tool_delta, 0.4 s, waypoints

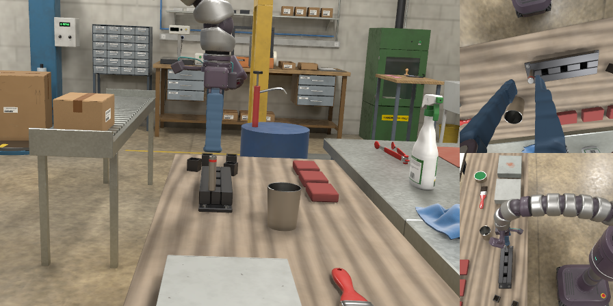R -29 259 1241, -1 100 0, -1 0 100, 49. Camera 1314, 1 22 98, 100 -4 0

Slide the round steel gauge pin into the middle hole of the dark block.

R499495553500499500500
